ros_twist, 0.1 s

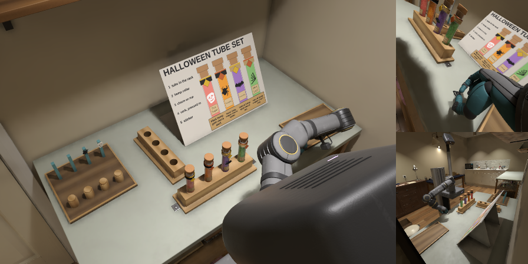R 345 -390 44, -6 20 -98, 92 38 3, 3, tips 15 26 91, 16 47 92, 5 37 57. Base. Camera -67 304 960, 55 -39 -74, -58 -82 0

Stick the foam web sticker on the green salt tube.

twist: {linear: {x: 0.003, y: -0.009, z: 0.031}, angular: {x: 0.28, y: 0.09, z: -0.64}}
gripper: {position: 0.000}
thumb: {thumb_x: 0.000, thumb_y: 0.000, thumb_z: 0.000}
index: {index_x: 0.000, index_y: 0.000, index_z: 0.000}
middle: {middle_x: 0.000, middle_y: 0.000, middle_z: 0.000}
cmd_vel: {linear: {x: 0.000, y: 0.000}, angular: {z: 0.00}}
